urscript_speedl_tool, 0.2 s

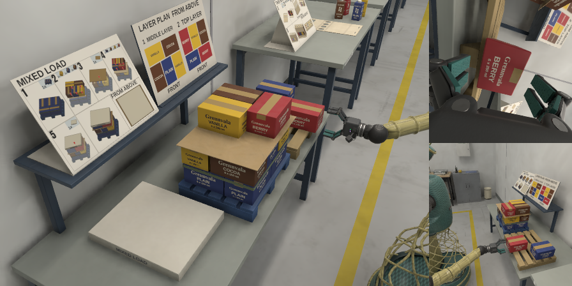R 519 936 1547, -88 0 48, 0 -100 0, 112. Base. Camera 1040, 0 56 83, 100 0 0

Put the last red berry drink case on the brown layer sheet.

speedl(in_tool([-0.005, 0.014, 0.064, 0.00, 0.00, 0.00]), a=5)
rq_move(0)
set_base([0.000, 0.000, 0.00])
